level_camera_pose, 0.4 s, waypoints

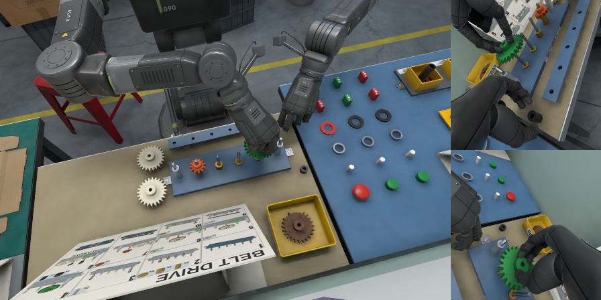R 56 565 307, 0 100 0, 74 0 -67, 16, tips 15 30 124, 25 61 125, 6 61 125, -10 43 56, -22 42 51. L 146 631 416, 0 100 0, 45 0 89, 34, tips 15 -22 124, 24 -71 125, 7 -71 125, -10 -40 66, -21 -39 60. Base. Camera 673, -4 89 45, 100 5 0
R514641327500600500574500433016t500500500i500500500m500500500r500500500l500500500 L536658354500600500545500589034t500500500i500500500m500500500r500500500l500500500 B500500500

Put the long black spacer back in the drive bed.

R514644327500600500574500433002t503524491i497487495m499490495 L537663354500600501545500589035t500499500i500501500 B499500500
